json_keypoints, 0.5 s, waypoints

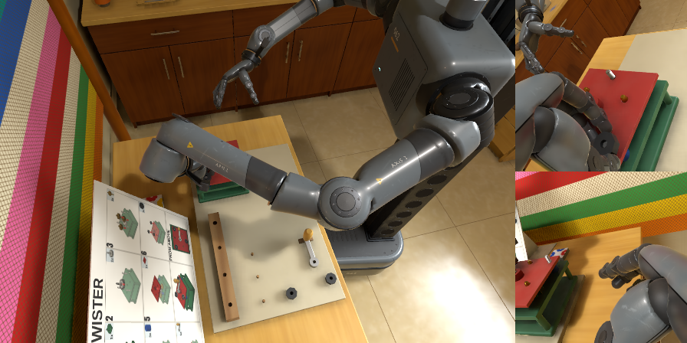R 526 -115 116, -9 80 -60, 100 9 -3, 96, tips 17 -13 122, 29 106 123, 6 107 125, -18 107 121. L 611 160 119, 0 0 -100, 42 91 0, 21, tips 17 -26 123, 25 -65 125, 6 -61 125, -14 -42 56. Base. Camera 508 615 827, -4 -55 -84, -100 4 2
{"right": {"points": [536.5, -210.7, 187.6, 468.0, -120.4, 117.5, 583.4, -109.9, 114.1], "thumb": [16.9, -12.6, 122.0], "index": [29.1, 106.0, 123.5], "middle": [5.6, 106.9, 124.6], "ring": [-18.0, 106.8, 121.1]}, "left": {"points": [611.2, 161.0, 239.3, 619.5, 178.9, 119.2, 602.3, 142.0, 119.4], "thumb": [16.9, -26.2, 123.1], "index": [25.2, -65.4, 124.8], "middle": [5.6, -61.4, 124.6], "ring": [-13.5, -42.5, 56.5]}, "base": [0.0, 0.0, 0.000]}

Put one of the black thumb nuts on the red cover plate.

{"right": {"points": [536.9, -210.5, 187.4, 468.3, -120.2, 117.3, 583.8, -109.7, 113.9], "thumb": [16.8, -12.6, 122.0]}, "left": {"points": [610.9, 161.1, 239.0, 617.8, 188.1, 119.0, 603.8, 134.5, 119.0], "thumb": [16.9, -19.8, 123.1], "index": [25.3, -72.0, 124.8], "middle": [5.6, -72.0, 124.5], "ring": [-13.5, -40.5, 62.5]}, "base": [0.5, 0.1, 0.000]}
